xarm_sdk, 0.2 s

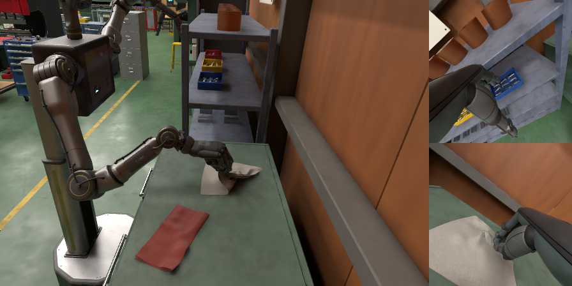R 728 -410 1131, 48 0 -88, 88 0 48, 0, tips 20 47 147, 27 57 148, 9 59 149, -12 51 67, -26 50 61. L 399 408 1498, 0 0 -100, -100 0 0, 114, tips 18 13 147, 25 -124 148, 5 -125 149, -15 -125 145, -33 -123 122. Camera 681 -1287 1707, 0 88 -47, 100 2 5
right.set_servo_cartesian([728.2, -410.3, 1131.1, 151.5, 0.2, 89.9])
right.set_gripper_position(0)
right.move_thumb(19.6, 47.0, 146.9)
right.move_index(27.4, 56.6, 147.8)
right.move_middle(9.3, 59.0, 149.0)
right.move_ring(-12.0, 51.2, 66.6)
right.move_little(-26.3, 50.0, 60.5)
left.set_servo_cartesian([399.4, 407.7, 1497.8, 179.9, 0.0, -90.1])
left.set_gripper_position(850)
left.move_thumb(17.9, 12.6, 147.0)
left.move_index(25.1, -124.1, 148.4)
left.move_middle(4.8, -124.5, 149.1)
left.move_ring(-14.9, -125.2, 144.7)
left.move_little(-33.4, -123.0, 122.4)

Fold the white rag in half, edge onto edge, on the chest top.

right.set_servo_cartesian([693.3, -401.9, 1125.1, 150.0, -0.2, 89.9])
right.move_thumb(20.5, 67.6, 138.6)
right.move_index(24.6, 48.9, 144.2)
right.move_middle(6.3, 47.3, 142.7)
right.move_ring(-12.6, 50.8, 66.3)
right.move_little(-25.9, 50.0, 60.7)
left.set_servo_cartesian([400.1, 408.1, 1497.4, 180.0, 0.0, -90.1])
